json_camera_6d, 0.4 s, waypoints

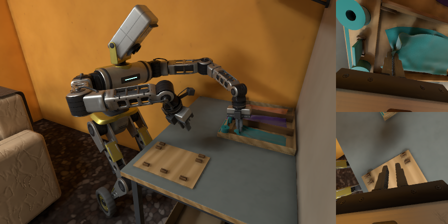R 71 58 829, 39 60 70, 69 32 -65, 18. L 372 87 1069, 14 92 36, 87 6 -49, 3. Base. Camera 1321, -1 -90 -44
{"right": {"position": [0.071, 0.058, 0.829], "rotation": [0.613, -0.735, 0.289, 0.687, 0.315, -0.655], "gripper": 0.018}, "left": {"position": [0.372, 0.087, 1.069], "rotation": [0.476, -0.382, 0.792, 0.868, 0.060, -0.493], "gripper": 0.003}, "base": [0.000, 0.000, 0.000]}

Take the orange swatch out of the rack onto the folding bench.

{"right": {"position": [0.071, 0.058, 0.829], "rotation": [0.613, -0.735, 0.290, 0.687, 0.315, -0.655], "gripper": 0.018}, "left": {"position": [0.372, 0.087, 1.069], "rotation": [0.476, -0.383, 0.792, 0.868, 0.060, -0.493], "gripper": 0.032}, "base": [0.000, 0.000, 0.000]}
